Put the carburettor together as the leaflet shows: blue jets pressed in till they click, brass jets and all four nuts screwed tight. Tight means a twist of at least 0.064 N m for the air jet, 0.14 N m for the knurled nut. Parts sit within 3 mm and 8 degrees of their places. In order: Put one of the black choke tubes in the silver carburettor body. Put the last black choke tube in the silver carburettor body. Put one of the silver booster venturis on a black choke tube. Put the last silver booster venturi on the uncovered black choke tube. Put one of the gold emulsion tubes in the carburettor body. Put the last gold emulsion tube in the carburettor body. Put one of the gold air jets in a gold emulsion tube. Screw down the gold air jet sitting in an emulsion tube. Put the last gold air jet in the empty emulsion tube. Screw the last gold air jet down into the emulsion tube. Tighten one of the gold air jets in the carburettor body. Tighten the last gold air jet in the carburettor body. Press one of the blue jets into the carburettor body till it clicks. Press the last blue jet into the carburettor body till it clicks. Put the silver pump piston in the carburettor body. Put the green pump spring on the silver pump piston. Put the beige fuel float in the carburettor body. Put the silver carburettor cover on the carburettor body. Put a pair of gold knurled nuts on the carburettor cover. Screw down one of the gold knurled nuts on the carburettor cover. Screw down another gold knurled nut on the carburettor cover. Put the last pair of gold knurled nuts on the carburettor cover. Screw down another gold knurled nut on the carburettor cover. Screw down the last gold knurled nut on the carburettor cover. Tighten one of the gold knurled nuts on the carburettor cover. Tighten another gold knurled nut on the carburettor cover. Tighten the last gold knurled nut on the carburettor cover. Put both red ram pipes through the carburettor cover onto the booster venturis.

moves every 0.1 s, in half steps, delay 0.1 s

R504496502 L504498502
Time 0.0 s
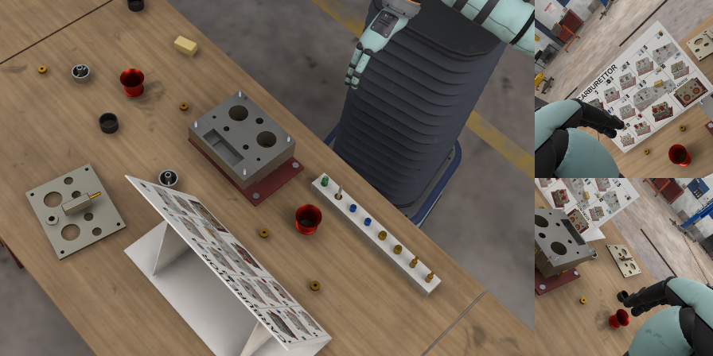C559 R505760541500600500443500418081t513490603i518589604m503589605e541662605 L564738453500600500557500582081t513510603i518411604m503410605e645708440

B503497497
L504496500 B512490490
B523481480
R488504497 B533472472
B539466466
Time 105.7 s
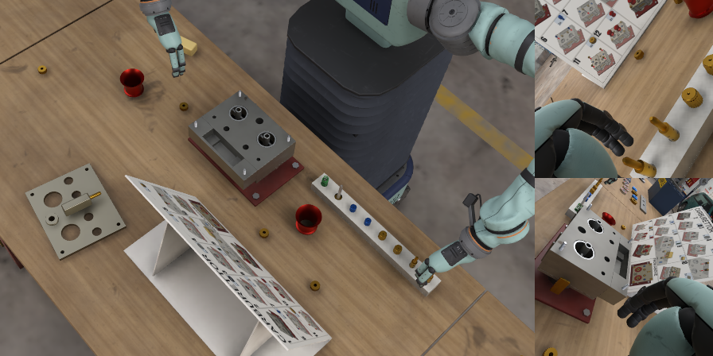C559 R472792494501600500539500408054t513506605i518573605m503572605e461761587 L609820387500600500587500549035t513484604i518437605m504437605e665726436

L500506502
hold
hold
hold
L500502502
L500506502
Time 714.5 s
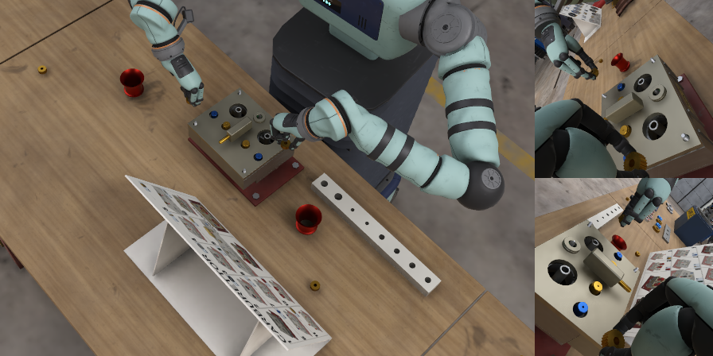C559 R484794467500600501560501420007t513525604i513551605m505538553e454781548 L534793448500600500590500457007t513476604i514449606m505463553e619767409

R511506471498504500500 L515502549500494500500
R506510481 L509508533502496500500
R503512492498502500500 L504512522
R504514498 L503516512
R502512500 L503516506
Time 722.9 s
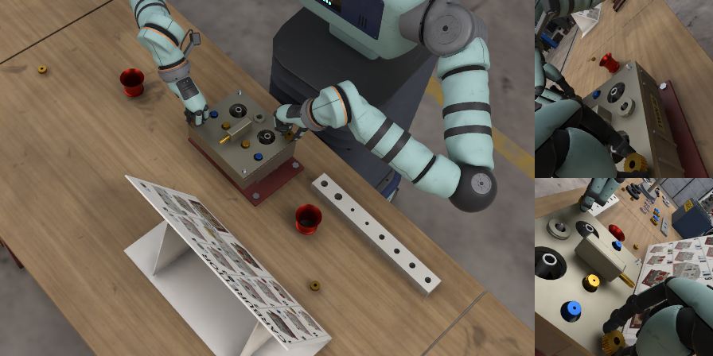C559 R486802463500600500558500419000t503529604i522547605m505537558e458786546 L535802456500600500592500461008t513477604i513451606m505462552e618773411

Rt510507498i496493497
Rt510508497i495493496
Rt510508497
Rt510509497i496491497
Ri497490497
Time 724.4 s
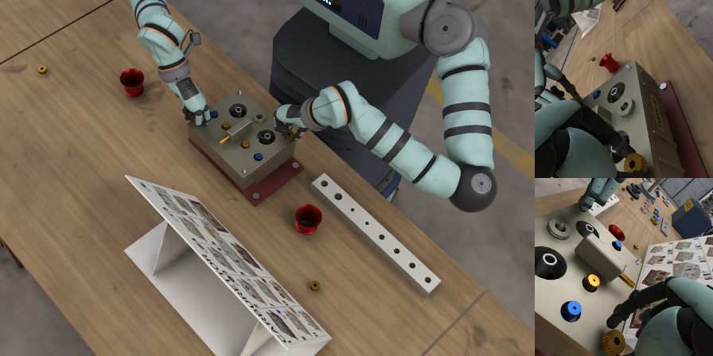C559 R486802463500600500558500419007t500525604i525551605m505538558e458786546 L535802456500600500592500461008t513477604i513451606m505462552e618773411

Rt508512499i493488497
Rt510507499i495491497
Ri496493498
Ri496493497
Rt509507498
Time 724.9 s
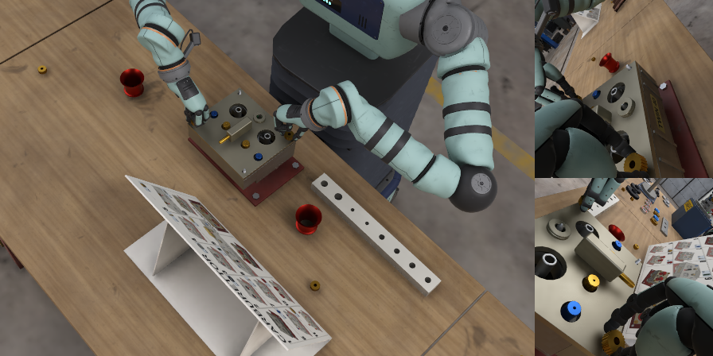C559 R486802463500600500558500419002t504528604i522547605m505538558e458786546 L535802456500600500592500461008t513477604i513451606m505462552e618773411

Rt509508498i495493497
Rt510508497i495492496
Rt510509497
Rt510510496i497491496
Ri499490497
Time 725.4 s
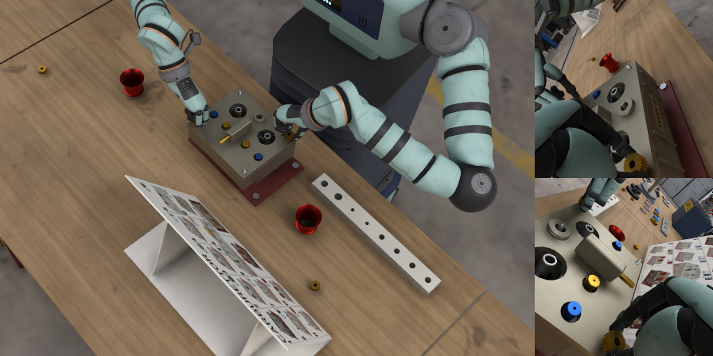C559 R486802463500600500558500419006t509525604i515551605m505538558e458786546 L535802456500600500592500461008t513477604i513451606m505462552e618773411

Rt504500500i498501500
Rt503497500i499503500
Rt502496500i499504500
Rt499497500i501503500
Rt493499500i506501500 Lt502489497i501508497
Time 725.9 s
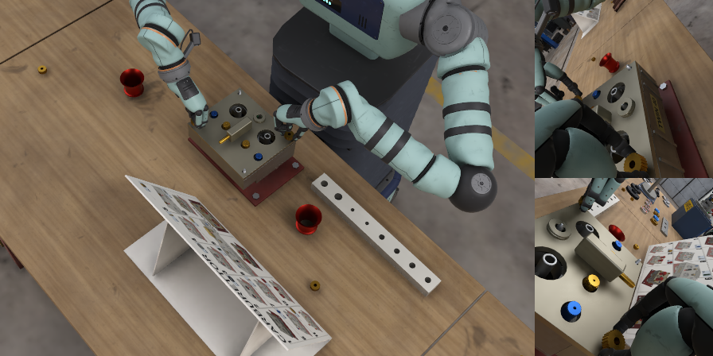C559 R486802463500600500558500419012t514522604i513554606m505538558e458786546 L535802456500600500592500461008t513477604i513451606m505462552e618773411

Rt488503500i511497500
Rt487506500i511495500
Rt493507499i507494499
Rt501509499i500492498
Rt507511499i495489497
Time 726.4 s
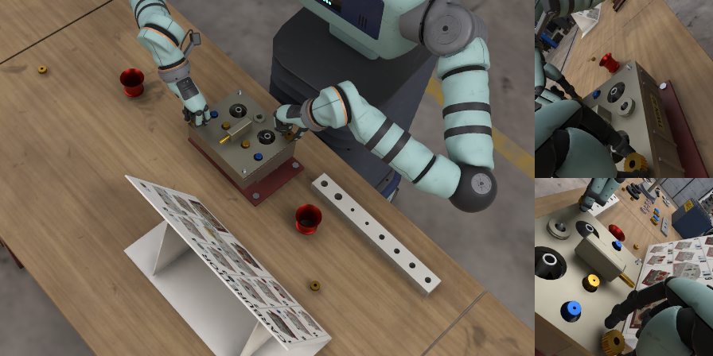C559 R486802463500600500558500419005t500526604i525550605m505538558e458786546 L535802456500600500592500460008t513477604i513450605m505462552e618773411

Rt509511499i494489497
Rt509507499i496493498
Ri496493498
Rt509507498i495493497
Rt510507498
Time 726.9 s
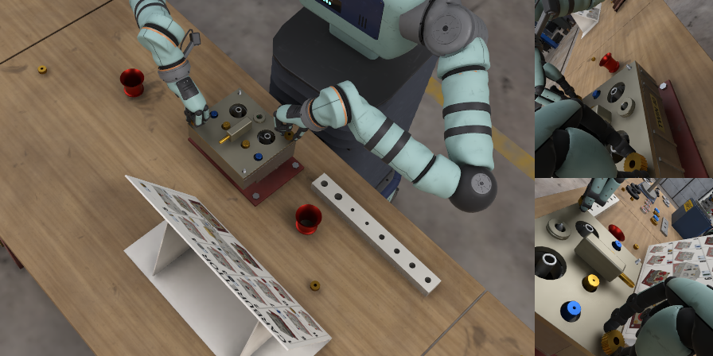C559 R486802463500600500558500419001t504529604i522547605m505538558e458786546 L535802456500600500592500460008t513477604i513450605m505462552e618773411

Rt510508497i495492496
Rt510509497
Rt510510497i496491497
R500498502t509511497
hold
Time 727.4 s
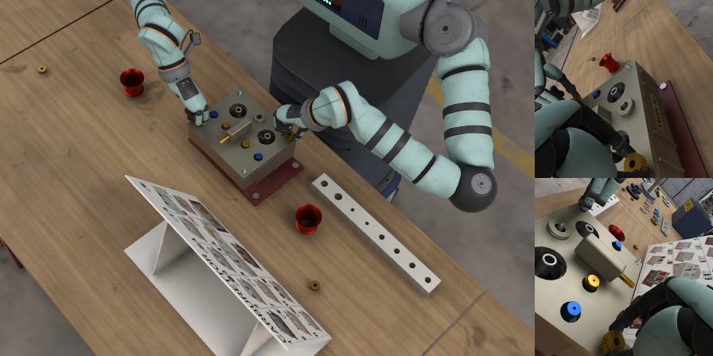C559 R486802463500600500558500419007t509525604i515551606m505538558e458786546 L535802456500600500592500460008t513477604i513450605m505462552e618773411

Rt504499500i498502500
Rt503496499i499505499
Rt501496499
Rt496498499i504503499
Rt490501500i509499500
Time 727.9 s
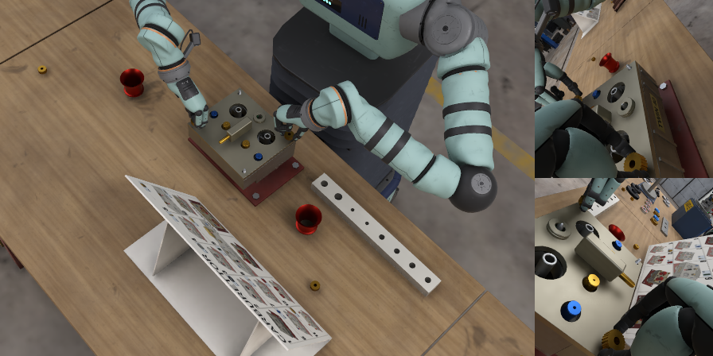C559 R486803463500600500558500419012t513521604i513555605m505538558e458787546 L535802456500600500592500460008t513477604i513450605m505462552e618773411

Rt487505500i512495500
Rt490507500i509493500
Rt497508500i503492499
Rt505510499i497490498
Rt509511499i494489497
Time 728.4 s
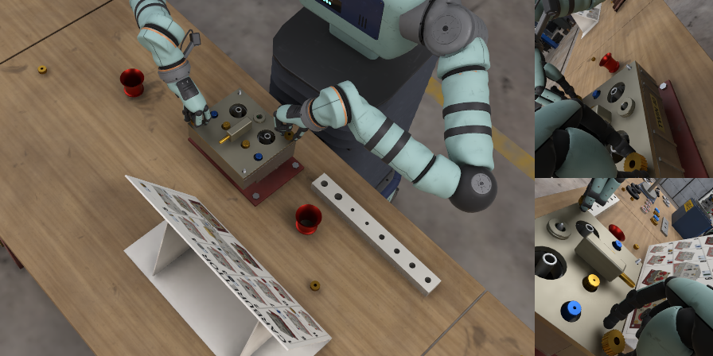C559 R486803463500600500558500419002t501528604i525548605m505538558e458786546 L535802456500600500592500460008t513477604i513450605m505462552e618773411

Rt510507500i495492498
Rt509506499
Ri495493497
Rt509507498
Rt510508497i495493496
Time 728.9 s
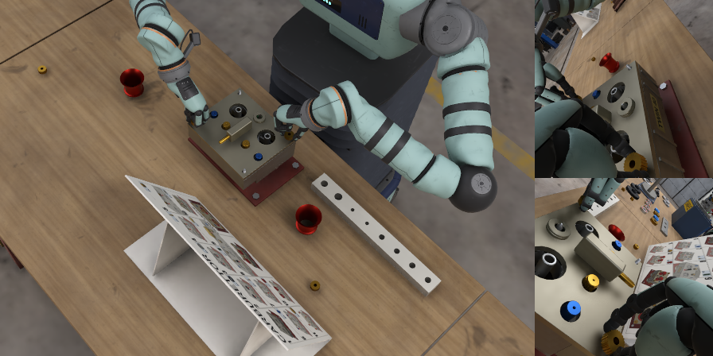C559 R486802462500600500558500419002t504528604i521548605m505538558e458786546 L535802456500600500592500460008t513477604i513450605m505462552e618773411

Rt510509497i495492496
Rt510509497
Rt510510497i497491497
hold
Rt505500500i498501500
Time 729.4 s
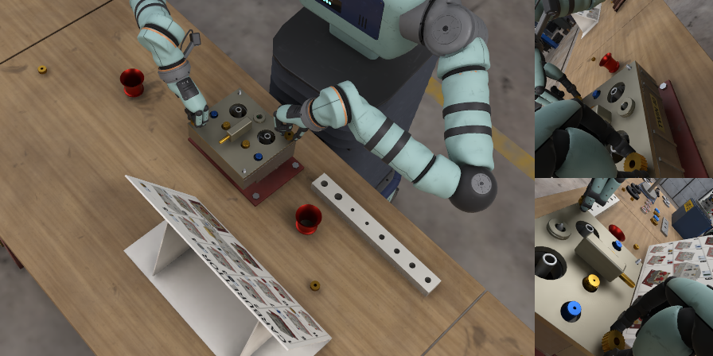C559 R486803462500600500558500419007t510525604i515551605m505538558e458787546 L535802456500600500592500460008t513477604i513450605m505462552e618773411

Rt503497500i498504500
Rt502496500i498505500
Rt498497500i502503500
Rt492499500i507500500
Rt487503500i511496500
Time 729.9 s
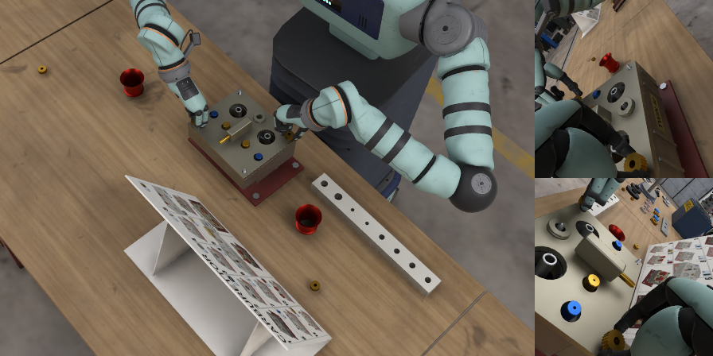C559 R486803463500600500558500419013t512521604i514556606m505538558e458787546 L535802456500600500592500460008t513477604i513450605m505462552e618773411

Rt488506499i511494499
Rt494508499i506493499 Lt500489498
Rt502510499i499491498
Rt508511499i494489497
Rt510507500
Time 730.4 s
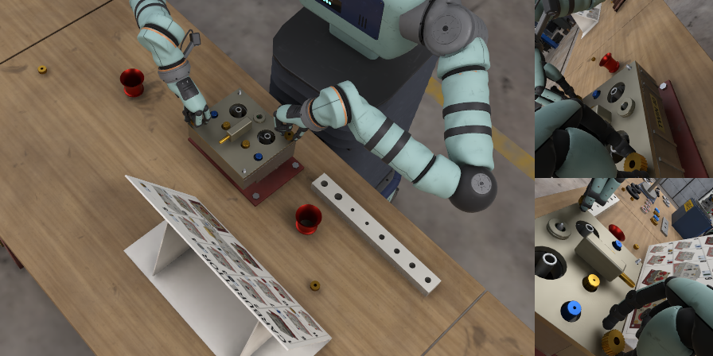C559 R486803463500600500558500419001t501529604i524547605m505538558e458786546 L535802456500600500592500460008t513477605i513450605m505462552e618773411

hold
Rt509507499i496493498
Rt509507498i495493497
Rt510507498i495493497
Rt510508497i495492496
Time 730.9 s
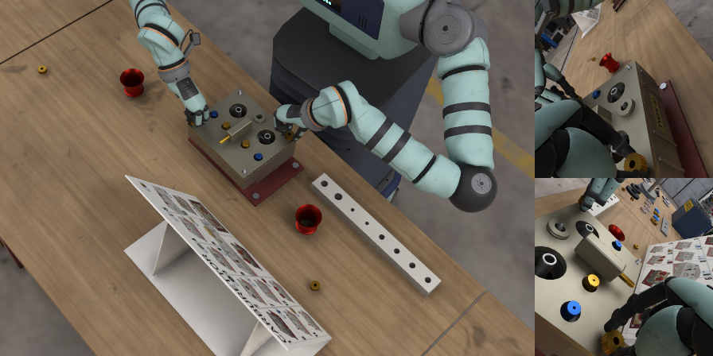C559 R486802463500600500558500419003t504528604i520548606m505538558e458786546 L535802456500600500592500461008t513477605i513450605m505462552e618773411

Rt510509497i495492497
Rt510510496
R500498502
Rt504500500i498500500
Rt503498500i499503500
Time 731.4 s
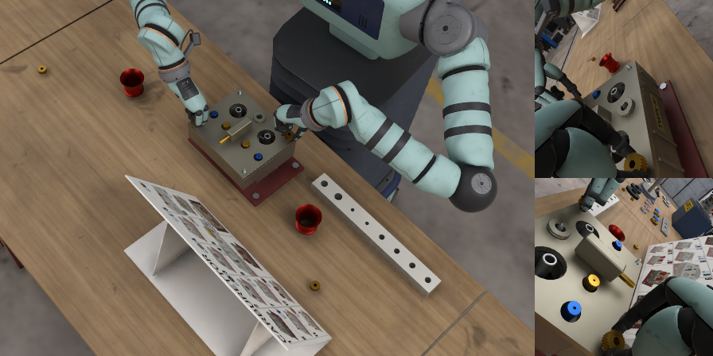C559 R486803462500600500558500419007t512525604i513551606m505538558e458787546 L535802456500600500592500461008t513477605i513450605m505462552e618773411

Rt502496500i499505500
Rt500497499i501504499
Rt494498500i505502500
Rt489502500i510498500
Rt487505500i512494500
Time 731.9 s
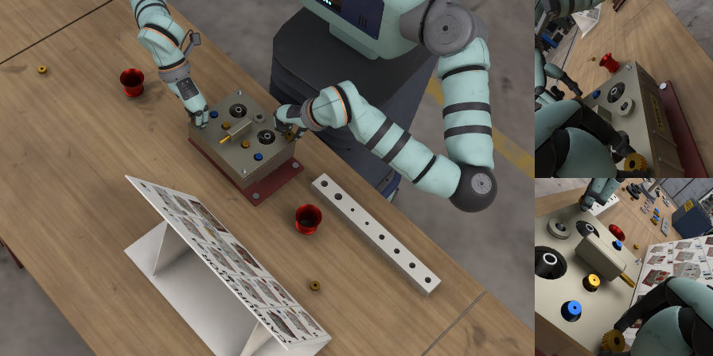C559 R486803463500600500558500419013t510521604i516556606m505538558e458787546 L535802456500600500592500461008t513477605i513450605m505462552e618773411

Rt491507500i508493500
Rt499509500i502492499
Rt506511499i496490497
Rt509511498i494489496
Rt509507499i495492497
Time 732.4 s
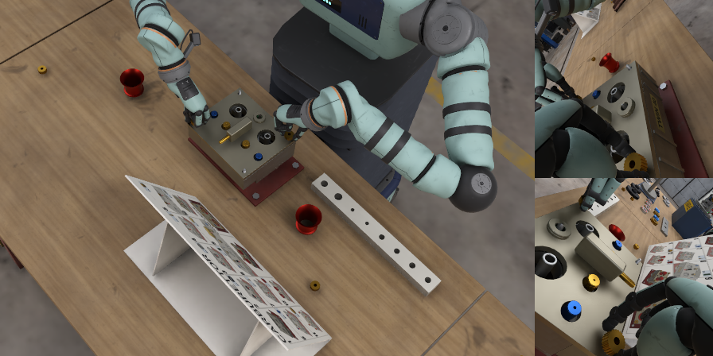C559 R486803463500600500558500419000t502529604i524547605m505538558e458787546 L535802456500600500592500461008t513477605i513450605m505462552e618773411

R502498502t509506499
Ri495493497
Rt510507498i495493497
Ri494493497
Rt511509497
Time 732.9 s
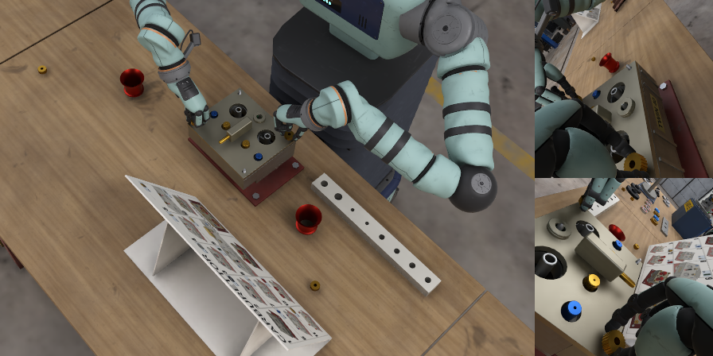C559 R486803463500600500558500419003t504527604i520548605m505538558e458787546 L535802456500600500592500461008t513477605i513450605m505462552e618773411

Ri496491497
Rt510511496
hold
Rt504499499i498502499
Rt503496500i499504500
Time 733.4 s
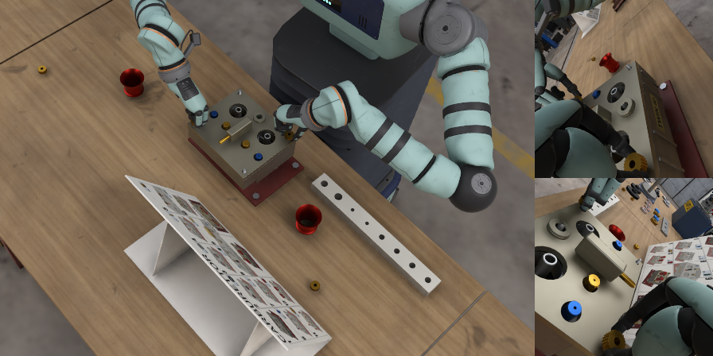C559 R486803463500600500558500419007t512525604i514551606m505538558e458787546 L535802456500600500592500461008t513477605i513450605m505462552e618773411

Ri499505500
Rt497497500i503503500
Rt490500500i508500500
Rt487504500i512496500
Rt488506500i510494500
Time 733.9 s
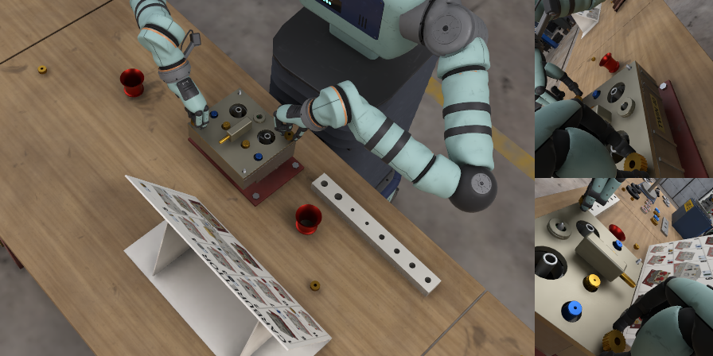C559 R486803463500600500558500419013t508521604i518555606m505538558e458787546 L535802456500600500592500461008t513477605i513450605m505462552e618773411

Rt496508500i504493499
Rt503510499i497490498
Rt509512499i494488497
Rt510507499i495492497
hold
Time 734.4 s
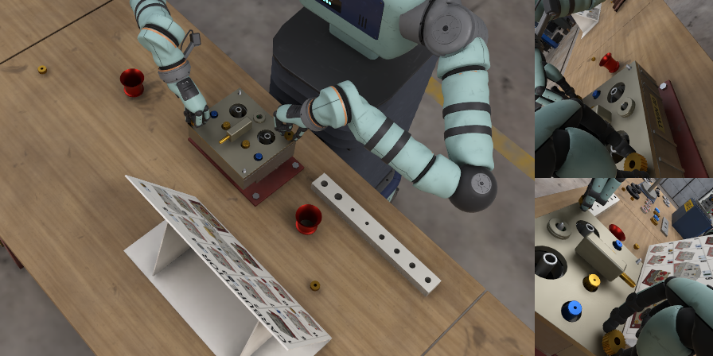C559 R486803463500600500558500419001t502529604i523546605m505538558e458787546 L535802456500600500592500461008t513477605i513450605m505462552e618773411

Rt509507498i496493497
Rt509507498i495493497
Rt510508498
Rt510508497i495492496
Rt510510497
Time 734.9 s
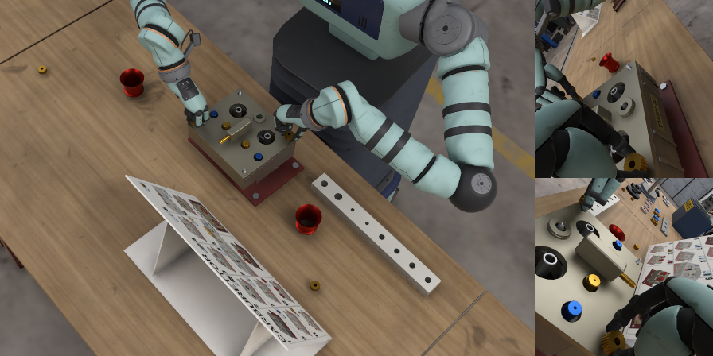C559 R486803463500600500558500419004t505526604i519549606m505538558e458787546 L535802456500600500592500461008t513477605i513450605m505462552e618773411

Rt510511496i497491496
hold
Rt505500500i498501500
Rt503497500i498503500
Rt502496500i499505500
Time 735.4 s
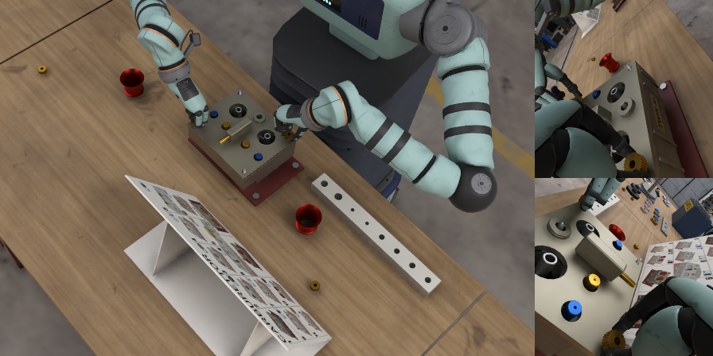C559 R486803463500600500558500419008t512524604i513552605m505538558e458787546 L535802456500600500592500461008t513477605i513450605m505462552e618773411

Rt499497500i501503500
Rt493499500i507501500
Rt488503500i511497500
Rt487506500i511495500
Rt492507499i506494499
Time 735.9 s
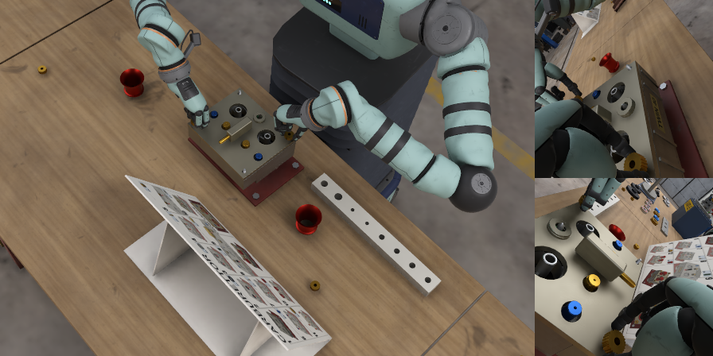C559 R486803463500600500558500419011t505522605i521554606m505538558e458787546 L535802456500600500592500461008t513477605i513450605m505462552e618773411

Rt501509499i500492499
Rt507511499i495489498
Rt509511499i494489497
Rt509507499i495493497
Ri496493497
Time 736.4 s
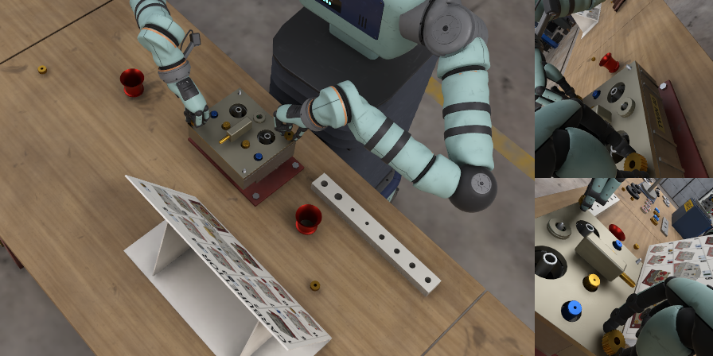C559 R486803463500600500558500419001t502529604i522547605m505538558e458787546 L535802456500600500592500461008t513477605i513450605m505462552e618773411

Rt509507498i496493497
Rt510507498i496493497
Rt511508497i496493496
Rt511509497i496492496
Rt510510497i496491497
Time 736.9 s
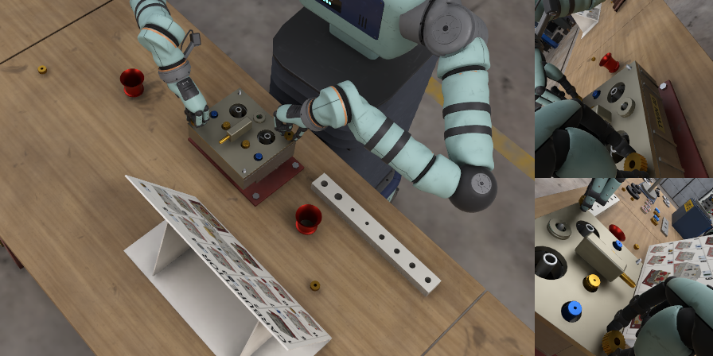C559 R486803463500600500558500419005t506526604i518550605m505538558e458787546 L535802456500600500592500461008t513477605i513450605m505462552e618773411

Rt509511497
hold
Rt503499500i499502500
Rt502496499i499505499
Rt501496499
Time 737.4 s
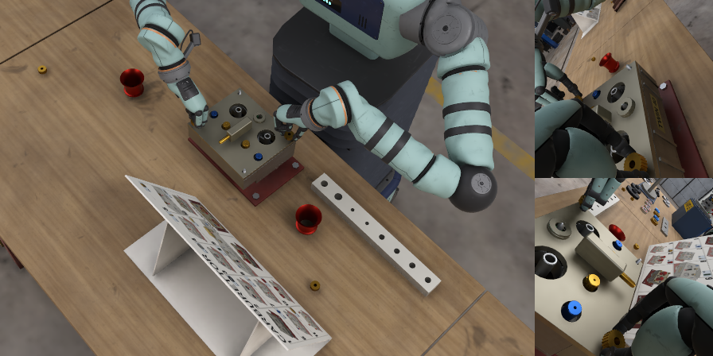C559 R486803463500600500558500419009t512524605i513552606m505538558e458787546 L535802456500600500592500461008t513477605i513450605m505462552e618773411

Rt495498500i504503500
Rt490501500i510499500
Rt487505500i512495500
Rt490507500i509493500
Rt497508500i502492500
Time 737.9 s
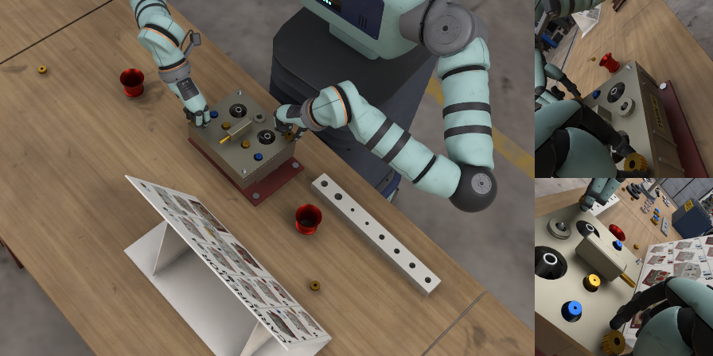C559 R486803463500600500558500419009t503523604i523553605m505538558e458787546 L535802456500600500592500461008t513477605i513450605m505462552e618773411

Rt505510499i497490498
Rt509511498i494488496
Rt510507499i495492497
hold
Rt509507499
